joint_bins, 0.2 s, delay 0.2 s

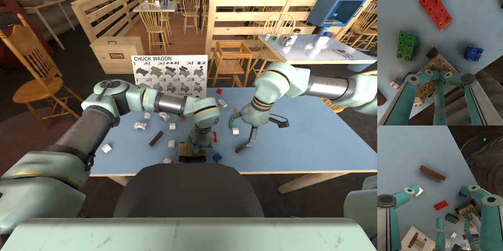R joints 95 52 -94 125 -121 107 104, 399 -231 861, 0 0 -100, -41 91 0, 93, tips 0 -54 146, 47 27 146, -48 27 147. L joints 83 6 -96 108 -131 103 -33, 373 -54 776, 0 -1 -100, -24 -97 0, 0, tips 0 6 143, 6 -6 144, -6 -5 144. Torso joints 258. Base. Head 0 52. Camera 97 -1 1287, 62 0 -78, 0 -100 0

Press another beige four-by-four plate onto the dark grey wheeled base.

128 128 128 128 128 128 128 167 128 128 128 128 128 128 128 128 128 127 128 127 128 127 127 128 0 128 127 127 126 129 127 130 129 127 128 128 128 128 128 128
